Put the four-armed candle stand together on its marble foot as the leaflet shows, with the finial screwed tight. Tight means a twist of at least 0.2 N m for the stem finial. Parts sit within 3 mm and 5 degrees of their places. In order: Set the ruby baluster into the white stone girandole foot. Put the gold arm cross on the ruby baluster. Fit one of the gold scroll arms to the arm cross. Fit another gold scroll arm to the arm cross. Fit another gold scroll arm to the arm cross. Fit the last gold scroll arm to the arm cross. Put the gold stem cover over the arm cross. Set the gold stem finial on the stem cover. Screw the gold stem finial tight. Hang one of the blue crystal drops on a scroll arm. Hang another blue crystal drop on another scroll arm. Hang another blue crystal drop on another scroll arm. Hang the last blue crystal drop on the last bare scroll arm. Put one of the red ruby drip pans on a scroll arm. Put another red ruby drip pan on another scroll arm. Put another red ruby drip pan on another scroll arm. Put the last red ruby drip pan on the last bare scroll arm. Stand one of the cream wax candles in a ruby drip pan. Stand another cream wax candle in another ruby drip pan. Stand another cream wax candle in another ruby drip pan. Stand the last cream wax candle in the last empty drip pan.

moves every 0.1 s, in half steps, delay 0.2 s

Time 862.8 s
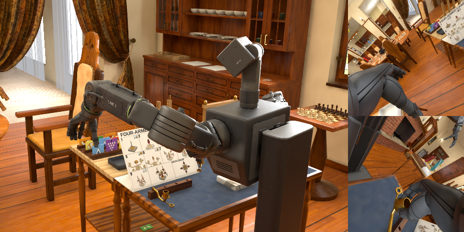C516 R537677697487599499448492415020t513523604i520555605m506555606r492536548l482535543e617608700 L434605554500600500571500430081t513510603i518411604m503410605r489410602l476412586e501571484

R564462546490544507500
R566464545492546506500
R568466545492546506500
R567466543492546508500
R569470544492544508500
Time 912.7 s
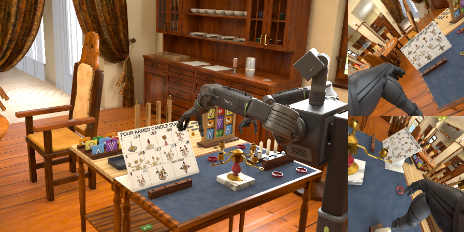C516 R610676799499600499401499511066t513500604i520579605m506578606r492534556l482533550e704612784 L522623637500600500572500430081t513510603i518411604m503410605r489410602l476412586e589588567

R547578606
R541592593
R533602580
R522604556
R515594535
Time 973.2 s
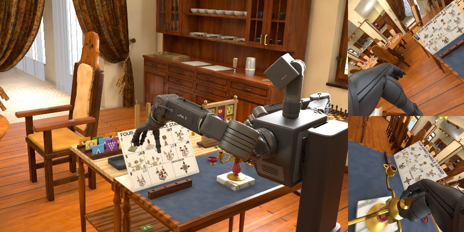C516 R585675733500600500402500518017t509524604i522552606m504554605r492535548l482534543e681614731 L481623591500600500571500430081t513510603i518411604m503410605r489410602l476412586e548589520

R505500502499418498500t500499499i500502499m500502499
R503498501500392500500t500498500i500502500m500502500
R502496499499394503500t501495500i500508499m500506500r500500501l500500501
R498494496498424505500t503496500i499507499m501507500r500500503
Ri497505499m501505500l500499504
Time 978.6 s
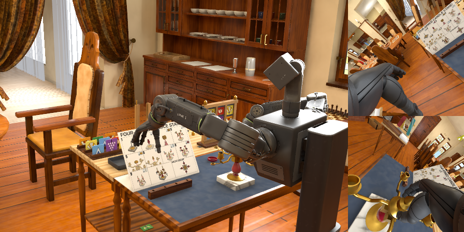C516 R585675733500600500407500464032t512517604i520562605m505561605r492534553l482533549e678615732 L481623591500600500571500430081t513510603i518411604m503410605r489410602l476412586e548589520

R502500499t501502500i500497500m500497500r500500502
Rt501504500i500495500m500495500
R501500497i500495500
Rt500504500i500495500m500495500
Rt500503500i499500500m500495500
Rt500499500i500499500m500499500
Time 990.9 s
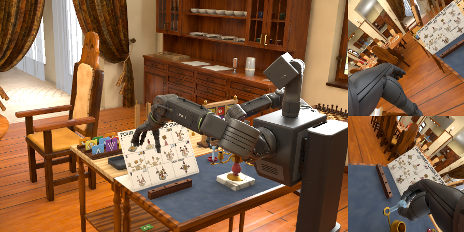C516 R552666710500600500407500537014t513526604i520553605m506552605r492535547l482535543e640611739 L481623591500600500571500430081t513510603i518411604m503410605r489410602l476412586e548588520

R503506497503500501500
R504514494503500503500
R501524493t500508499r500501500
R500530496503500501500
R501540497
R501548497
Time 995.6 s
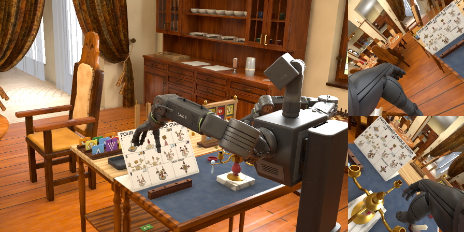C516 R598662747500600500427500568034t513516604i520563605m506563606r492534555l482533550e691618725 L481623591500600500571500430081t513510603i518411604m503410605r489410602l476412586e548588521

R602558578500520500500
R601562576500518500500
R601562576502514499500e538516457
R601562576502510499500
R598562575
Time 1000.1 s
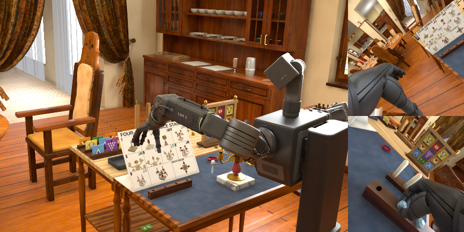C516 R648702788500600500438500579014t513525604i520551606m506552606r492534552l483533547e700622717 L481623591500600500571500430081t513510603i518411604m503410605r489410602l476412586e548588521

R498406496r500500498l500500498
R487402486500494500500
R473400468500488500500
R450404446500482500500m499496498r500501498l500501499
R430412426500480500500
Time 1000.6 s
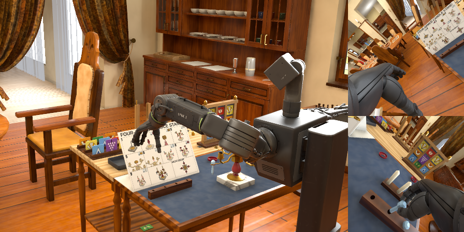C516 R648686787500600500438500578014t513525604i520551606m506551606r492534549l482533545e705623712 L481623591500600500571500430081t513510603i518411604m503410605r489410602l476412586e548588521

R416424413498478501500
R408436405498478501500e498502501
R404448400498478501500
R404462400498478501500t500509497r499501499l500501499
R418484414498482501500
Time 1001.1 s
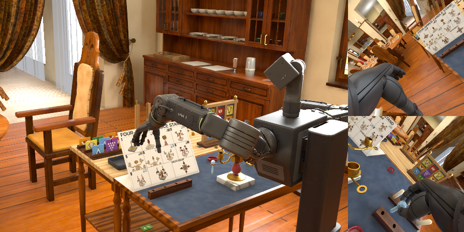C516 R632668772500600500427500568014t513525604i520551606m505551605r492535548l482534544e707623709 L481623591500600500571500430081t513510603i518411604m503410605r489410602l476412586e548588521

R438502433498486501500
R462508458498490501500
hold
hold
hold
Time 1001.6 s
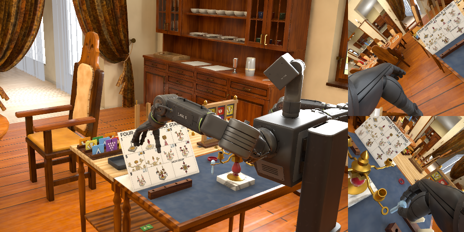C516 R619666758500600500420500561014t513525604i520551606m505551606r491536547l482535543e705622712 L481623591500600500571500430081t513510603i518411604m503410605r489410602l476412586e548588521

hold
R501506497501500506500
R503514497502500510500
R503524497t499508498r500501500
R503530497
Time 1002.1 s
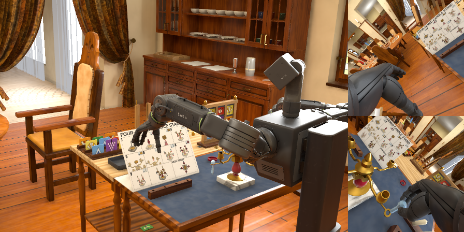C516 R618666757499600500420499560014t513525604i520551606m505551606r491536547l482535543e705622712 L481623591500600500571500430081t513510603i518411604m503410605r489410602l476412586e548588521

R501540497
R502548499
R500556500
R501562502
R501556502
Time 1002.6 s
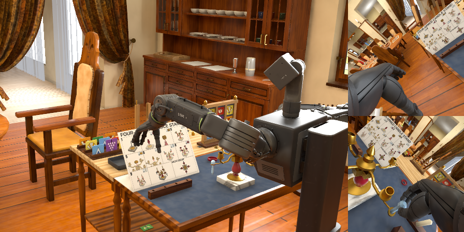C516 R618674757496600500420496559014t512525604i520551606m505551606r491536547l482535543e706622711 L481623591500600500571500430081t513510603i518411604m503410605r489410602l476412586e548588521

R503544501
R502526499
hold
hold
hold
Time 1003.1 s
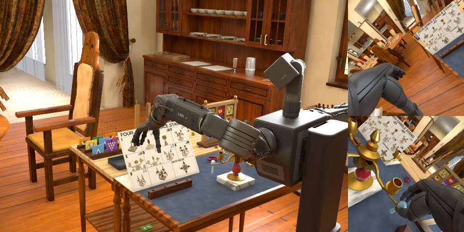C516 R618683757496600500420496559014t512525604i520551606m505551606r491536547l482535543e704622712 L481623591500600500571500430081t513510603i518411604m503410605r489410602l476412586e548588521

hold
R501502497t500504499i500498499m500498499
Rt500499500i500499500m500499500
R501502497i500501500m500501500
Rt500499500i500502500m500502500
R501494497t500498500i500503500m500503500
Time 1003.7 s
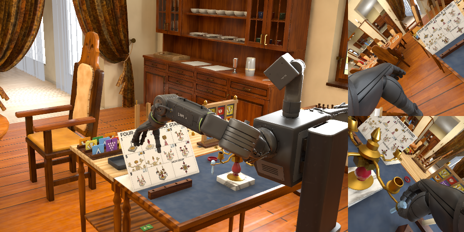C516 R618684757496600500420496560016t512523604i521551606m505552606r491536547l482535543e704622712 L481623591500600500571500430081t513510603i518411604m503410605r489410602l476412586e548588521

R502488499t500497500i500503500m500503500
R502478499t500492500i500510500m500509500r500498502l500499503e505510491
R503470501t500494500r500499503e508506492
R513470510500502500500t501497500r500498506l501498505e511508486
R530474524500506500500t501499500r500500504l500500503e511502486
R555484546500510500500r500500502l500500502e515500480
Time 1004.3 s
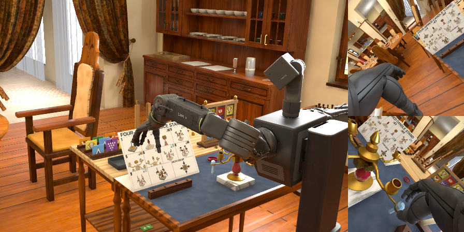C516 R618681757496600501420496560031t512517604i521561606m505560606r491535549l481534545e705622711 L481623591500600500571500430081t513510603i518411604m503410605r489410602l476412586e548588521

R577494567499512498500r500500502l500500501e515500480
R591506582499514498500l500500501e512502484
R596518589501514497500e504502494
R598526593501514497500r500500502l500500501e500502500
R598532594501516497500e494502507
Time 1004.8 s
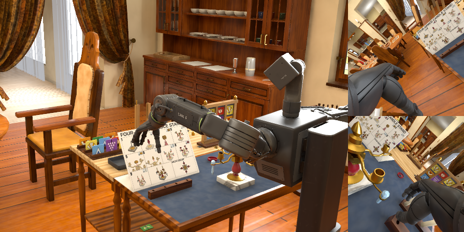C516 R629679767496600500424497564034t513516604i521563606m505563606r491534554l482534548e708623708 L481623591500600500571500430081t513510603i518411604m503410605r489410602l476412586e548588521

R599538590500516496500
R595544587500516496500
R589552583500516496500
R581562580501516497500
R566568565503514497500
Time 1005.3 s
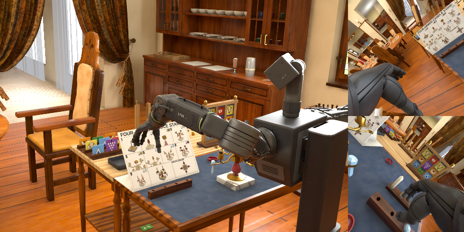C516 R649685785498600500430499572034t513516604i521563606m505563606r491534555l481534549e706623710 L481623591500600500571500430081t513510603i518411604m503410605r489410602l476412586e548588521

R549566546503512497500
R529546527
R516526511501506497500
hold
R502502499
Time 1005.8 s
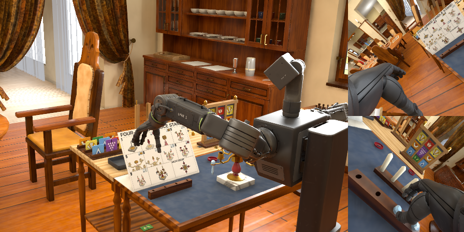C516 R661698798499600500437500578034t513516604i521563606m505563606r491534555l481534549e700623717 L481623591500600500571500430081t513510603i518411604m503410605r489410602l476412586e548588521

hold
hold
R501512497
R501524497
R503530497502498499500
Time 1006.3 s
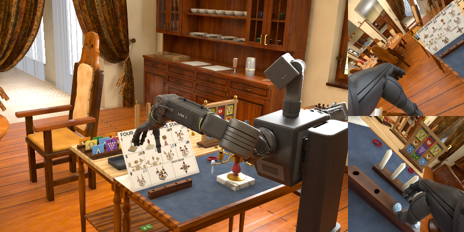C516 R662699798500600500438500579034t513516604i521563606m505563606r491534555l481534549e699623718 L481623591500600500571500430081t513510603i518411604m503410605r489410602l476412586e548588521

R504528498
R504518498
hold
hold
hold
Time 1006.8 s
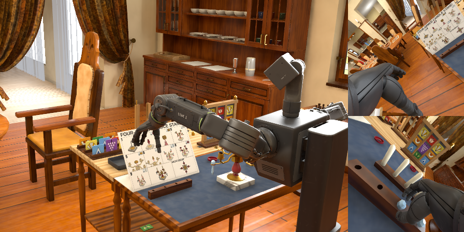C516 R662704798500600500438500578034t513516604i521563606m505563606r491534555l481534549e697623720 L481623591500600500571500430081t513510603i518411604m503410605r489410602l476412586e548588521

hold
Rt500505500i499493499m501494499l501499501
R499498498t500510500i499487499m501488499
Rt500511501i500487500m500487500
Rt500510500i500495500m500495500
R499498498t500499500m500498500
Rt500503498i499498499m500499499r500500499l500500499
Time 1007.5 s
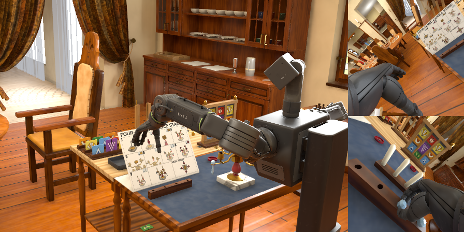C516 R662705798500600501438500578017t513523605i520553605m506553605r491534556l482533550e697623720 L481623591500600500571500430081t513510603i518411604m503410605r489410602l476412586e548588521

Rt501507497i499494498m500496498r500500497l500500498
R499496498t501509497i499495498l501500498
R501484497t501509498i499494499m500496499l501500498
R501466497r500500498l501500498
R501448497r500500498
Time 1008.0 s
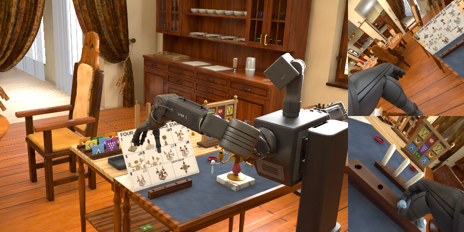C516 R662705798500600501438500578014t513524604i520552605m506551605r492534553l482533548e697623720 L481623591500600500571500430081t513510603i518411604m503410605r489410602l476412586e548588521

R500432496r500500498l500500498
R500416496
R498404496i499495498r500500498l500500498
R482398495500492500500
R462396488500484500500
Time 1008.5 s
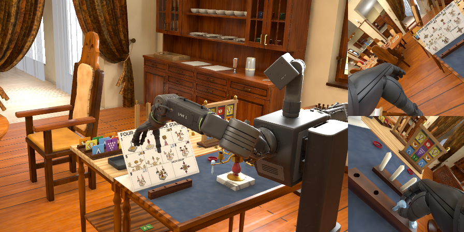C516 R662693798500600501437499578014t513524604i520552606m506551605r492534551l482533546e702622715 L481623591500600500571500430081t513510603i518411604m503410605r489410602l476412586e548588521

R430402480500478500500r500501498l500501499
R404414470498474501500
R383428462498472501500
R373440455500470500500
R368452453500470500500
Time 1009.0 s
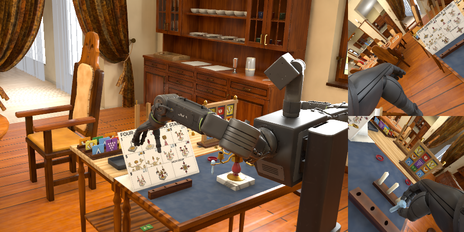C516 R653675795500600501430499571014t513525604i520552605m506551605r492535548l482534544e703621714 L482623591500600500571500430081t513510603i518411604m503410605r489410602l476412586e548588521

R364462453500470500500
R362470454498470501500
R362478456498470501500
R361482456500470500500
R358484455500470500500
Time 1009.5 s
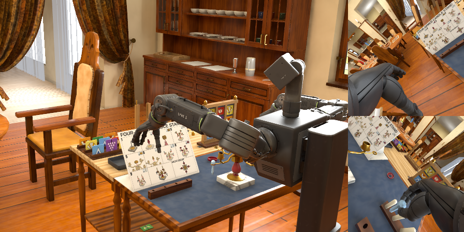C516 R626665787501600501417500555014t513525604i520552605m506550605r492535548l482534544e696619721 L481623591500600500571500430081t513510603i518411604m503410605r489410602l476412586e548588521

R357488454501470502500e419484549
R356492452499470503500e410484548
R359496453501470502500e407482543
R359502453501470502500
R359506453501470502500
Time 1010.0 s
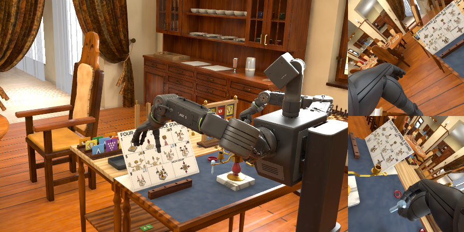C516 R597662778501600500407500536014t513525604i520552605m506550605r492535548l482534544e681617731 L481623591500600500571500430081t513510603i518411604m503410605r489410602l476412586e548588521

R360508455501472502500
R382516460500476500500
R409520468500480500500
R447516479
R475508489501494502500
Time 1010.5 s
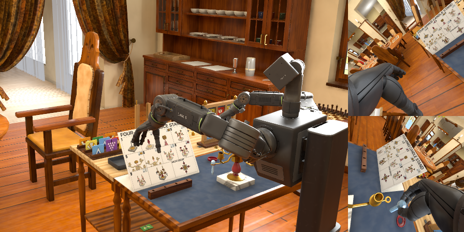C516 R568664769501600500401501517014t513525604i520552605m506550605r492535548l482534544e660615738 L481623591500600500571500430081t513510603i518411604m503410605r489410602l476412586e548588521

R494502496
hold
hold
hold
hold
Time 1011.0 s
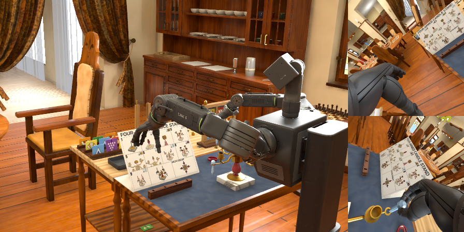C516 R561666766500600500401500512014t513525604i520552605m506550605r492535548l482534544e654616739 L481623591500600500571500430081t513510603i518411604m503410605r489410602l476412586e549588520

hold
R504498500
hold
hold
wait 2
R502504499501500506500
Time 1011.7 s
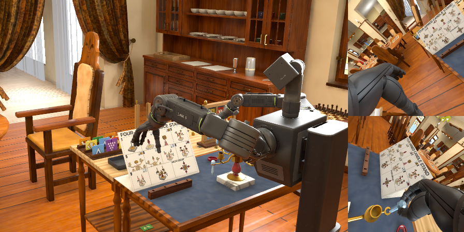C516 R561666767500600500401500512014t513525604i520552605m506550605r492535548l482534544e654616739 L481623591500600500571500430081t513510603i518411604m503410605r489410602l476412586e548589520

R499510498502500510500
R499522498
R500530500
R502542499
R501550497e492514501
R501560497e494514501
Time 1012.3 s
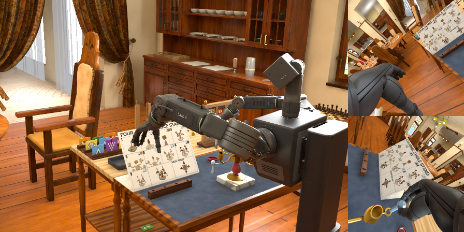C516 R561670767496600501401496512014t513525604i520552605m506550605r492535548l482534544e655619739 L481623591500600500571500430081t513510603i518411604m503410605r489410602l476412586e548588521

R501562497
R503558497
R503544497
R503526497
R502512499
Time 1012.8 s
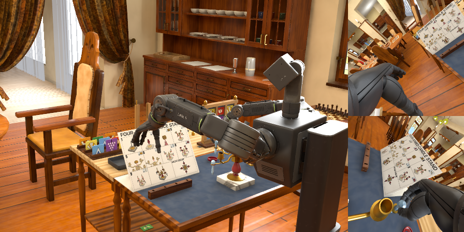C516 R561681767496600501401496511014t513525604i520552605m506550605r492535548l482534544e654622739 L481623591500600500571500430081t513510603i518411604m503410605r489410602l476412586e548589521

R502504499
hold
hold
hold
Rt501504499i500497499m500498499
Rt500501500i500499500m500499500
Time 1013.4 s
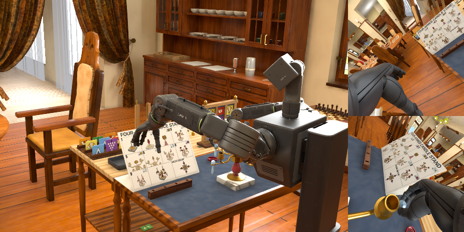C516 R561684766496600501401496512014t513525604i520552605m506550605r492535548l482534544e653623739 L481623591500600500571500430081t513510603i518411604m503410605r489410602l476412586e548589521

Rt500499500i500501500m500501500
R503496501t500499500i500502500m500502500
R503492501t500498500i500503500m500503500
R503486501t500497500i500503500m500503500
R502476499t500492500i500508500m500510500r500500502l500500501
R504468500t500494500r500499503l500499503
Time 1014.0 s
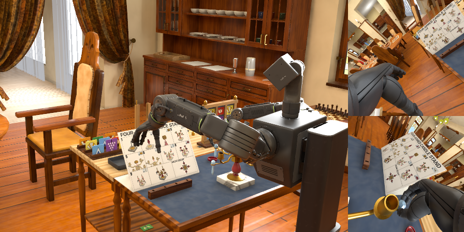C516 R561684767496600501401496512018t513523604i520554606m506552605r492535548l482534544e653623739 L481623591500600500571500430081t513510603i518411604m503410605r489410602l476412586e548589521

R517462504500504500500
R533458510500508500500t500499500r500498503l501498503
R565462519500514500500r500499503l500500503
R596470530500520500500r500500502
R618480540499522498500r500500502l500501502e591490478
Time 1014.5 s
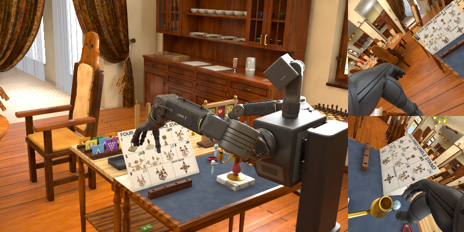C516 R563678767496600502401496513033t512516604i520562606m506562605r492533551l482533547e656621739 L481623591500600500571500430081t513510603i518411604m503410605r489410602l476412586e548589521

R629490546499524498500e593492472
R636500547499524498500r500500501
R639508548499526498500r500501501
R640510545499526498500
R640512545499526498500
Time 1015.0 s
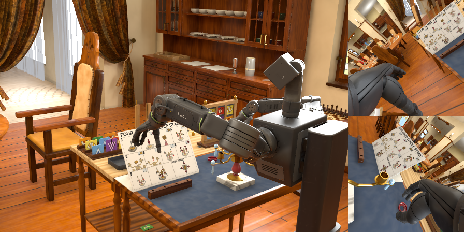C516 R585674775497600502404496528034t512516605i520562606m506562605r492533554l482533550e674619734 L481623591500600500571500430081t513510603i518411604m503410605r489410602l476412586e548588520

R639514548499524498500
R635520550499524498500
R633522549497524499500
R632526547499526498500
R634526546499526498500
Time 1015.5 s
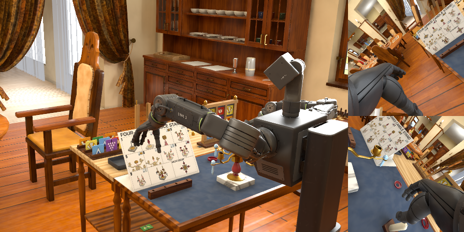C516 R616678786498600502411497546034t512516605i520562606m506562605r492534555l482533550e691620725 L481623591500600500571500430081t513510603i518411604m503410605r489410602l476412586e548588521

R636528545499526498500
R633528544499526498500
R631532545499526498500
R631534545499526498500
R631540545499526498500
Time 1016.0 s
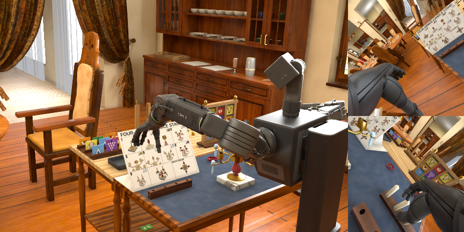C516 R640683795498600501420498560034t512516605i520562606m506562605r492534555l482533550e696620720 L481623591500600500571500430081t513510603i518411604m503410605r489410602l476412586e548588521

R629544544501524497500
R621552543501524497500
R600554535501522497500
R575554526501518497500
R543538514501512497500
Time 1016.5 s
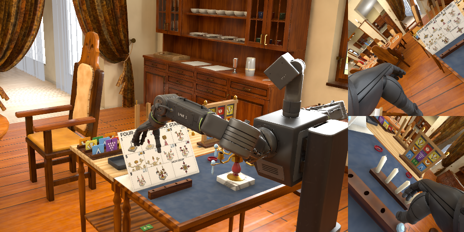C516 R666691804499600500432499573034t512516605i520562606m506562605r492534555l482533550e696621721 L481623591500600500571500430081t513510603i518411604m503410605r489410602l476412586e548588521

R520520506
hold
hold
R499500498
hold
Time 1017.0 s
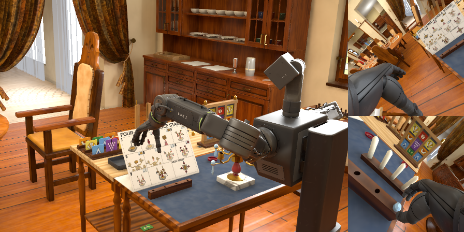C516 R676699808500600500438500578034t512516605i520562606m506562605r492534555l482533550e692624724 L481623591500600500571500430081t513510603i518411604m503410605r489410602l476412586e548588521

R499508498
R497520499
R497530499
R500532500
R501526497
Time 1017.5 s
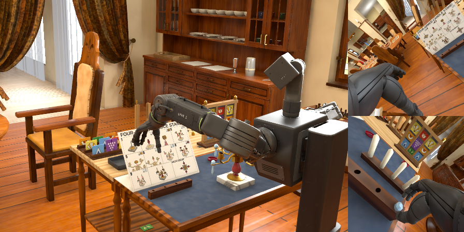C516 R675701808500600500438500578034t512516605i520562606m506562605r492534555l482533550e691625724 L481623591500600500571500430081t513510603i518411604m503410605r489410602l476412586e548588521

R501516497
R501506497500500500500
hold
hold
hold
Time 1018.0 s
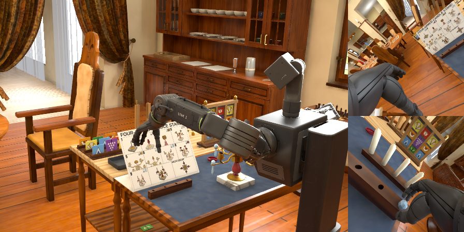C516 R676705808500600500438500578034t512516605i520562606m506562605r492534555l482533550e689627726 L481623591500600500571500430081t513510603i518411604m503410605r489410602l476412586e548588521

hold
hold
R497498499
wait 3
Rt500503500i500496500m500497500
R501498497t500509500i500490500m500491500
Rt500512500i500487500m500488500
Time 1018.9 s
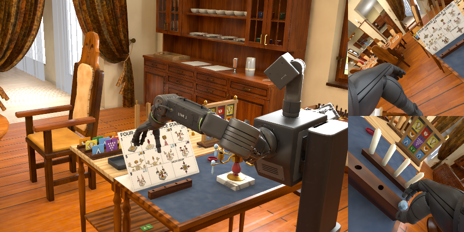C516 R675705808500600500438500578034t512516605i520562606m506562605r492534555l482533550e688627726 L481623591500600500571500430081t513510603i518411604m503410605r489410602l476412586e548588521

Rt500512500i500493500m500489500
Rt500504500i500494500m500497500
Rt500502499i499496499m499497498
Rt501507497i499494498m499495497r500500499l500500499
R503498497t501509497i499493497m499494497r500500497l500500498
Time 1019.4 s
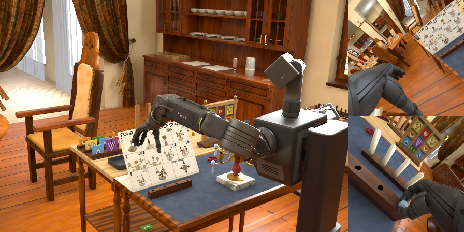C516 R675705808500600500438500578016t512525605i521552607m506554607r492534555l482533550e688627726 L481623591500600500571500430081t513510603i518411604m503410605r489410602l476412586e548588521

R503486497t501507498i499494498m500495498
R505468496t500508498i499493498l501500498
R503446497t500507498i499496499r500500498l501501498
R503430497t500505499i499497499m500497499r500500498
R501416497r500500498l500500498
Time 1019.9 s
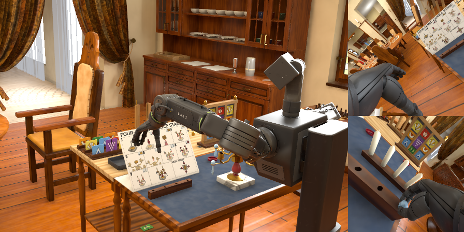C516 R676702808500600500438500578013t513525604i520550606m505553605r492534552l482533547e690626725 L481623591500600500571500430081t513510603i518411604m503410605r489410602l476412586e548588521

R502406499r500501498l500500498
R502408499t500506498
R503418497t501507498m500496499
R503444497t501506498i500498499m500497499r499501499
hold
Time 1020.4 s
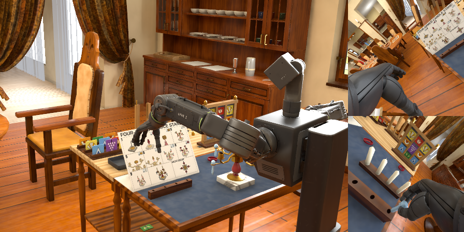C516 R676684808500600500438500578014t512525604i520550605m505553606r492535549l482534545e697621720 L481623591500600500571500430081t513510603i518411604m503410605r489410602l476412586e548588521

hold
Rt500506499
hold
hold
R499498498 B500498500
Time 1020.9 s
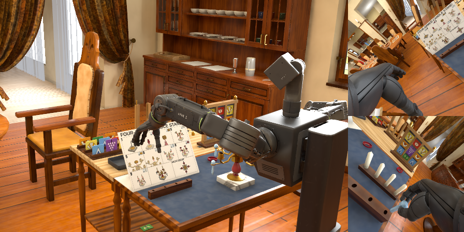C516 R676681808500600500438500578014t513525604i521550605m505553606r491535549l482534544e698620719 L481623591500600500571500430081t513510603i518411604m503410605r489410602l476412586e548588521

B500491500
B500481500
B500471500
B501462500
B501454500
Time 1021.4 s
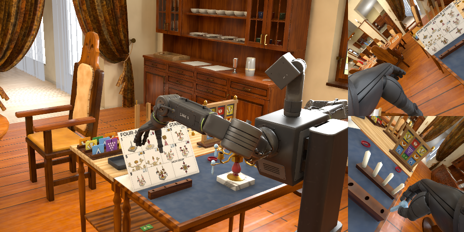C516 R679680811500600500438500578014t512525604i521550605m505553606r491535549l482534544e701620722 L484624594501600500571500430081t513510603i518411604m503410605r489410602l476412586e551588523

B501447500
B501442499
B501439499
B501438500
B501439500
